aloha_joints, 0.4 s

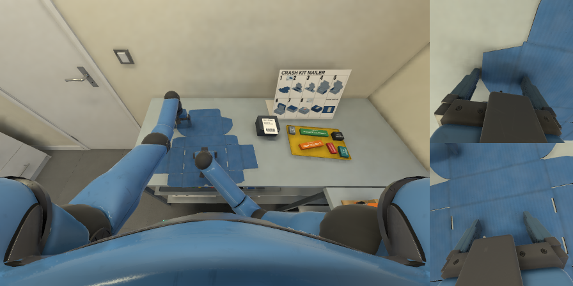R joints -44 4 104 -23 -80 39, 480 53 21, 58 3 -81, 5 -100 0, 94. L joints 1 49 39 3 -88 2, 691 210 15, 0 -5 -100, 5 -100 5, 94. Torso joints 685. Base. Head 0 58. Camera 97 -1 747, 53 0 -85, 0 -100 0
[0.012, 0.847, 0.684, 0.054, -1.531, 0.038, 1.00, -0.766, 0.074, 1.808, -0.394, -1.402, 0.683, 1.00, 0.685, 0.000, 0.000, 0.000, 0.000, 1.013]

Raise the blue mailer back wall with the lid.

[0.001, 0.862, 0.649, 0.057, -1.512, 0.047, 1.00, -0.762, 0.076, 1.792, -0.387, -1.395, 0.684, 1.00, 0.685, 0.000, 0.000, 0.000, 0.001, 1.013]
